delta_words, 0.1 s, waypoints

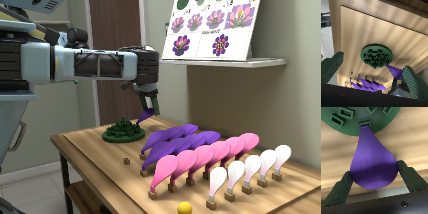R -50 256 1153, 18 98 11, -54 1 84, 82. L -316 125 1241, 25 90 -36, 80 2 60, 110. Base. Camera 351, -1 21 98, 100 4 0

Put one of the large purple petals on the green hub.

R up 1 tipaway 0 open 7 L right 0 tipaway 0 B500500500
